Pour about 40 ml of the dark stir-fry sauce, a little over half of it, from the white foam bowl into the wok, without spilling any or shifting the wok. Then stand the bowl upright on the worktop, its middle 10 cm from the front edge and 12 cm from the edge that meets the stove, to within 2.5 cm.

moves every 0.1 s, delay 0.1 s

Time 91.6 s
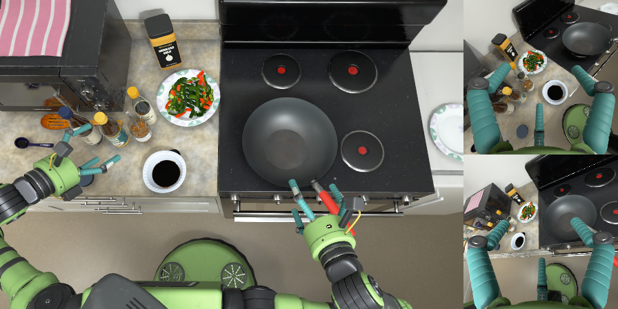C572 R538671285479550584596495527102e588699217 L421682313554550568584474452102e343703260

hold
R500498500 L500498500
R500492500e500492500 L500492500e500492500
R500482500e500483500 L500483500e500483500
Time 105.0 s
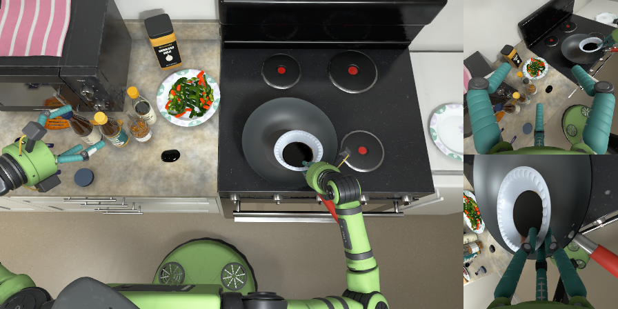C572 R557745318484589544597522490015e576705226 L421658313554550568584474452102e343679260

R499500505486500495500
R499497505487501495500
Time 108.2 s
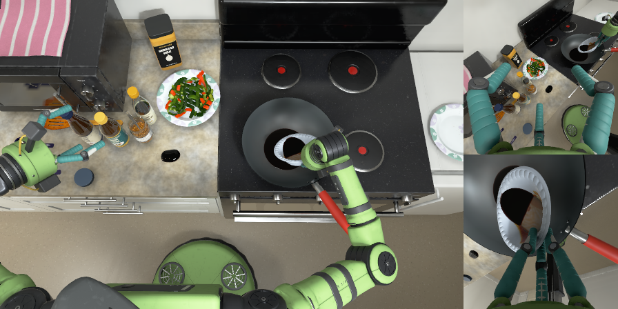C572 R556742322495599515599507486015e578693247 L421658313554550568584474452102e343679260

R501508495509500504500
R501506497507500503500
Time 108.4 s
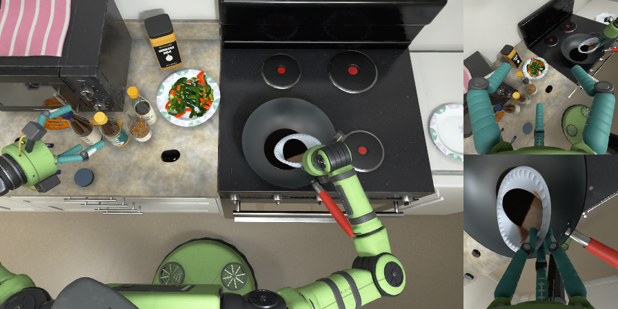C572 R557743321493597522599510486015e581692242 L421658313554550568584474452102e343679260

R501505497506500503500
R501504498505500502500
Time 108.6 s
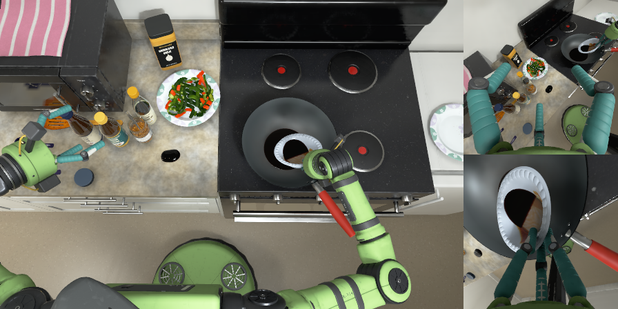C572 R557745320491596527598513487015e583690237 L421658313554550568584474452102e343679260

R501503498505500501500
R501503498504500501500
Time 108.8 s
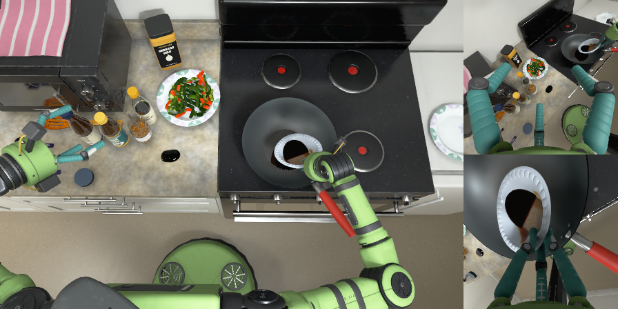C572 R557745320490595529598515488015e583689236 L421658313554550568584474452102e343679260

hold
hold
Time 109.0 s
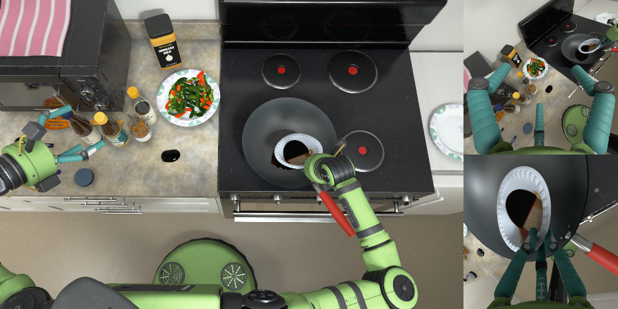C572 R557746320489594532598515488015e584688235 L421658313554550568584474452102e343679260

hold
hold
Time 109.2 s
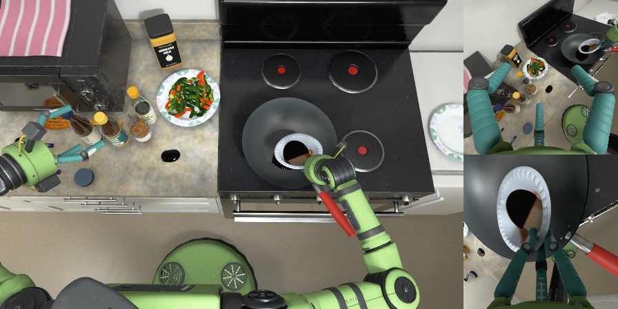C572 R557746320489594532598516488015e584688234 L421658313554550568584474452102e343679260

hold
hold
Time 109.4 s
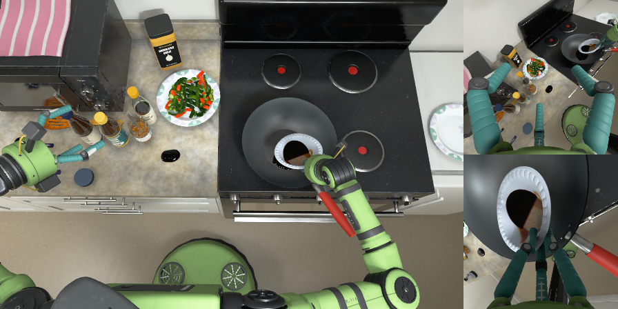C572 R557746320489594532598516488015e584688234 L421658313554550568584474452102e343679260

hold
hold
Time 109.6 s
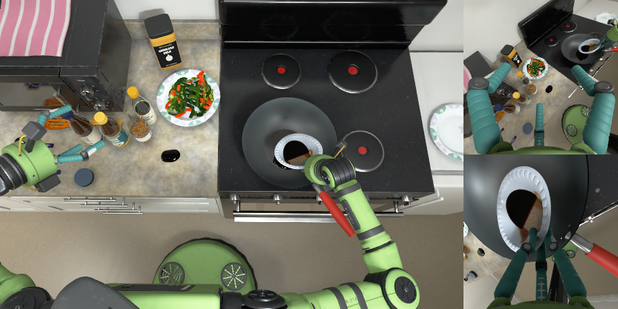C572 R557746320489594532598516488015e584688234 L421658313554550568584474452102e343679260

hold
hold
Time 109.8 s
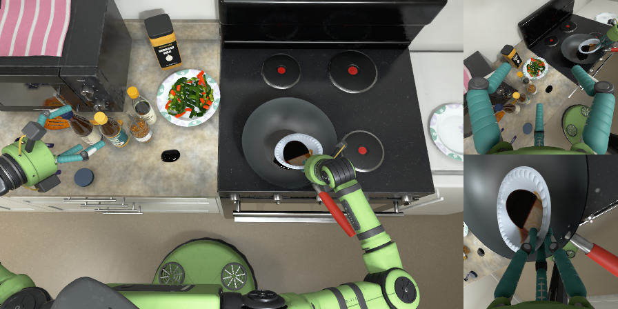C572 R557746319489594532598516488015e584688234 L421658313554550568584474452102e343679260

hold
hold
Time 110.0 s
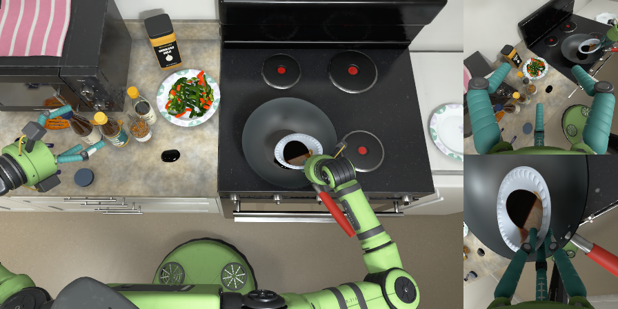C572 R557746320489594532598516488015e584688234 L421658313554550568584474452102e343679260

hold
R500500499502500501500
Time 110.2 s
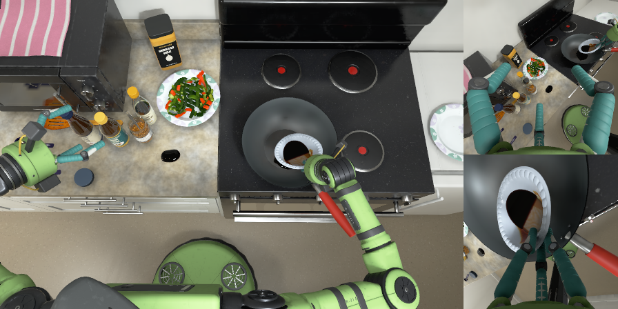C572 R557746320489594532598516488015e584688234 L421658313554550568584474452102e343679260

R500500499503500501500
R501500498506500502500
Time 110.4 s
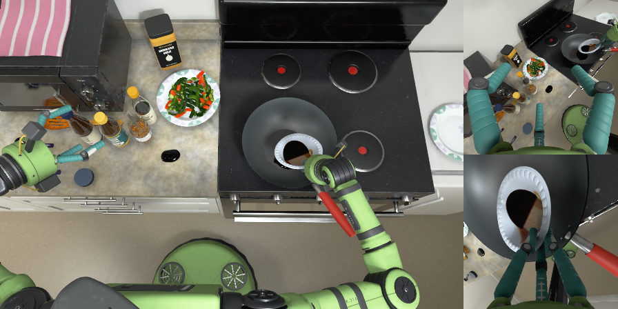C572 R557746319488594533598516488015e584687233 L421658313554550568584474452102e343679260

R501499497508500503500
R502497497511500504500
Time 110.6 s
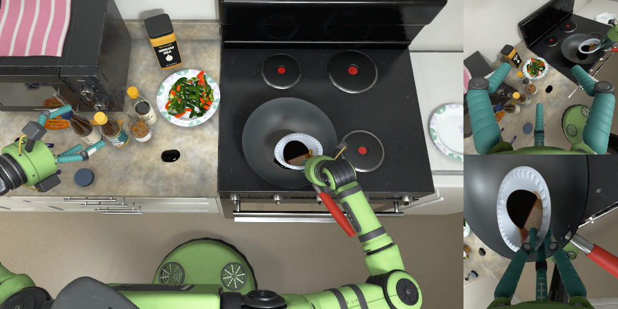C572 R557746319487592536598518489015e585685231 L421658313554550568584474452102e343679260

R501495497513500505500
R497491498514500505500
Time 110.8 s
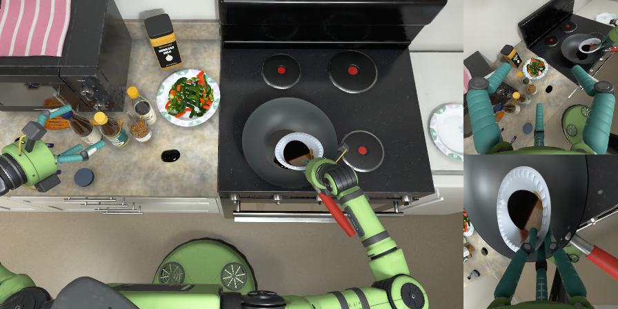C572 R558746319486591540597520490015e586682230 L421658313554550568584474452102e343679260

R489488499515500505500
R474487502515499506500
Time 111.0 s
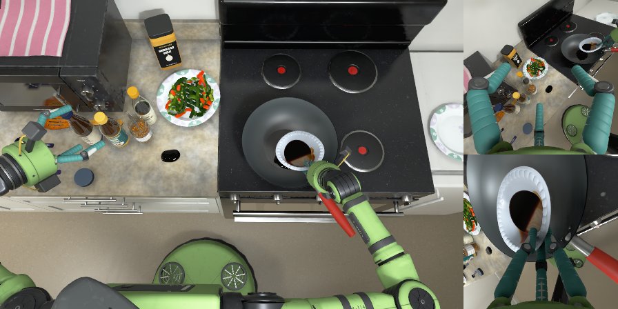C572 R558745318484587547597523491015e588675228 L421658313554550568584474452102e343679260

R458487503515498506500
R443488504513496507500
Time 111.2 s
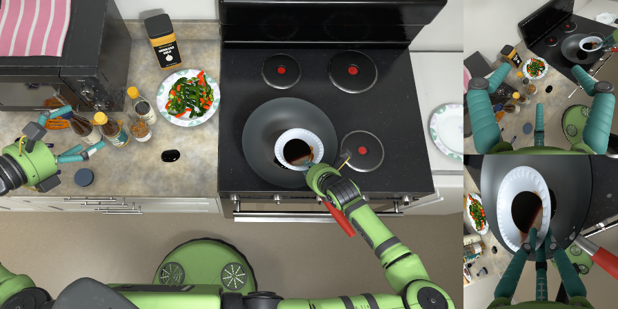C572 R554742319481581556596527494015e589665229 L421658313554550568584474452102e343679260

R435489504511494505500
R430491503508491504500
